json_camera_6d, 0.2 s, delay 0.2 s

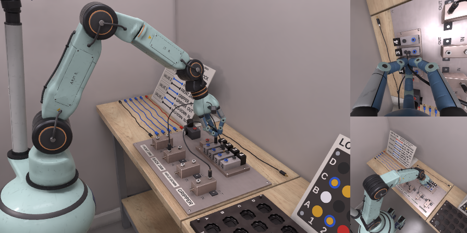R 152 55 1270, 40 86 32, -89 28 36, 2, tips 0 -10 147, 7 4 147, -7 5 147. Camera 755, -2 -90 -44
{"arm": {"position": [0.152, 0.055, 1.270], "rotation": [-0.221, 0.434, -0.873, -0.889, 0.279, 0.364], "gripper": 0.002, "thumb": [0.000, -0.010, 0.147], "index": [0.007, 0.004, 0.147], "middle": [-0.007, 0.005, 0.147]}}

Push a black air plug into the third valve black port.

{"arm": {"position": [0.154, 0.054, 1.270], "rotation": [-0.235, 0.428, -0.873, -0.895, 0.255, 0.366], "gripper": 0.001, "thumb": [0.000, -0.008, 0.147], "index": [0.007, 0.004, 0.146], "middle": [-0.007, 0.004, 0.147]}}
